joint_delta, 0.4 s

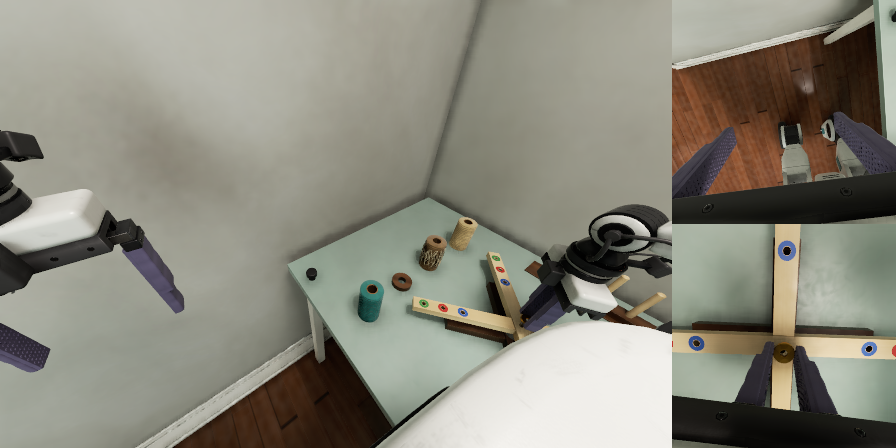R joints 74 130 -95 125 -92 69 -44, 149 -538 97, 0 0 -100, -62 78 0, 27. L joints 119 36 -98 108 -65 92 -110, 398 130 297, 0 0 -100, 0 -100 0, 128. Torso joints 348. Base. Head -30 39. Camera 144 -43 568, 67 -39 -63, -50 -87 0

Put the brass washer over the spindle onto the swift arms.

R497493487497493487504473 L500498500498500500500500 B500500500
